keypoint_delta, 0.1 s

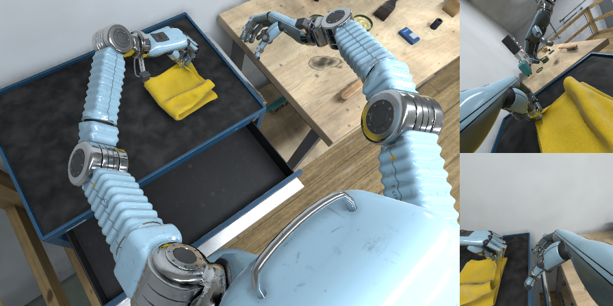R 119 625 609, -58 73 -35, -35 16 92, 70, tips 16 46 128, 25 132 127, 7 132 128, -11 133 123, -28 136 106. L -74 702 599, 7 100 6, -78 9 -62, 0, tips 14 -79 126, 20 -94 127, 6 -94 128, -11 -90 123, -28 -93 107. Camera 1709, 8 91 40, 100 -9 0

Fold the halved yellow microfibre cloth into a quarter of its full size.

R500500500502499496499501504t500500500i500500500m500500500r500500500l500500500 L498502508499501500499501500t504476489i501516494m500509496r500499500l500500500
